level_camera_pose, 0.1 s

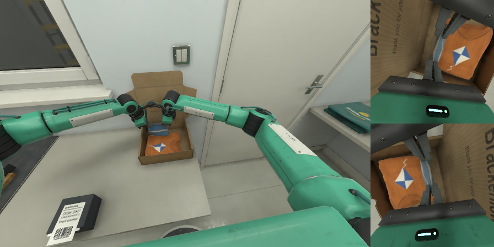R -125 501 529, -30 92 24, -7 -27 96, 8. L -207 502 518, 22 92 31, 23 26 -94, 3. Base. Camera 643, 0 69 73, 100 0 0
R469625382470592524493473596008 L448626380522592531523526406003 B500500500

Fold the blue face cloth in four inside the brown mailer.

R470626378470592525493472596008 L449627375522592532522527406001
